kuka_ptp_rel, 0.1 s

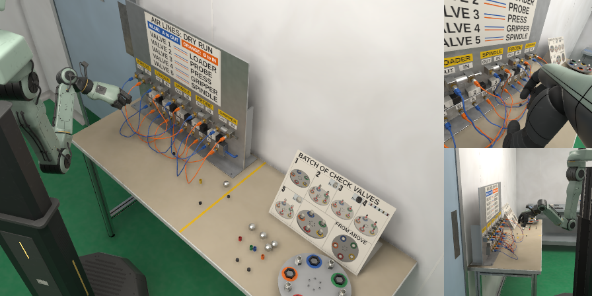R joints -10 1 128 -51 -106 87, 519 -94 258, 44 -14 -89, -8 -99 12, 30, tips 22 22 130, 21 91 132, 8 52 90, -14 48 80. Torso joints 791. Base. Camera -844 -903 1464, 69 18 -70, 25 -97 0

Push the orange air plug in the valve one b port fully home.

END
